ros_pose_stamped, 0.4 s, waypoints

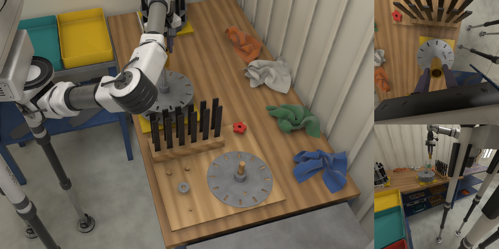R 610 207 1151, 0 0 -100, -86 -52 0, 31. Base. Camera 616 -812 1987, 4 64 -77, 100 -7 0
pose: {position: {x: 0.6103, y: 0.2072, z: 1.1510}, orientation: {x: -0.870, y: 0.492, z: 0.001, w: 0.001}}
gripper: {position: 0.0315}
base: {forward: 0.0000, left: 0.0000, turn_left: 0.000}

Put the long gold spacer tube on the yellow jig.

pose: {position: {x: 0.5994, y: 0.2602, z: 1.1348}, orientation: {x: -0.877, y: 0.481, z: 0.001, w: 0.001}}
gripper: {position: 0.0000}
base: {forward: -0.0002, left: -0.0002, turn_left: 0.000}
